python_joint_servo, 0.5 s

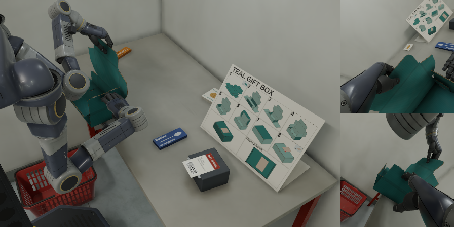R joints -44 5 42 95 61 -87 -80, 375 13 884, 4 47 -88, 7 88 47, 88, tips 4 26 126, 21 129 107, 4 130 108, -12 131 104, -31 125 83. L joints -39 56 65 118 -21 -112 -62, 468 207 1063, 9 -2 -100, -93 36 -9, 0, tips 17 -62 119, 21 -75 126, 4 -67 127, -12 -66 121, -27 -87 110. Torso joints 633. Base. Camera -60 -914 1774, 47 59 -66, 78 -62 0
right.servo_j([-0.771, 0.080, 0.727, 1.651, 1.065, -1.519, -1.394])
right.gripper.move(0.088)
right.move_thumb(0.004, 0.026, 0.126)
right.move_index(0.021, 0.129, 0.107)
right.move_middle(0.004, 0.130, 0.108)
right.move_ring(-0.012, 0.131, 0.104)
right.move_little(-0.031, 0.125, 0.083)
left.servo_j([-0.672, 0.985, 1.128, 2.058, -0.358, -1.958, -1.090])
left.gripper.move(0.000)
left.move_thumb(0.017, -0.062, 0.119)
left.move_index(0.021, -0.075, 0.126)
left.move_middle(0.004, -0.067, 0.127)
left.move_ring(-0.012, -0.066, 0.121)
left.move_little(-0.027, -0.087, 0.110)
torso.move(0.633)
base.move(0.000, 0.000, 0.000)

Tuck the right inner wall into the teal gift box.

right.servo_j([-0.807, 0.106, 0.688, 1.628, 1.047, -1.459, -1.369])
right.gripper.move(0.089)
right.move_index(0.022, 0.130, 0.107)
right.move_middle(0.003, 0.130, 0.108)
left.servo_j([-0.676, 0.976, 1.132, 2.051, -0.368, -1.953, -1.085])
left.move_thumb(0.015, -0.083, 0.105)
left.move_index(0.021, -0.068, 0.125)
left.move_middle(0.005, -0.038, 0.111)
left.move_ring(-0.012, -0.064, 0.120)
left.move_little(-0.027, -0.088, 0.110)
